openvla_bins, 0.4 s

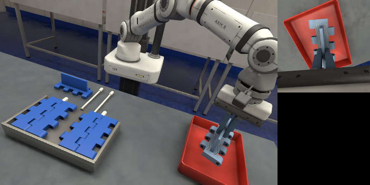R 237 108 452, -17 82 55, -76 -47 46, 7. Camera 414, 16 -82 -55

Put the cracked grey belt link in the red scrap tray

129 129 128 128 128 128 0
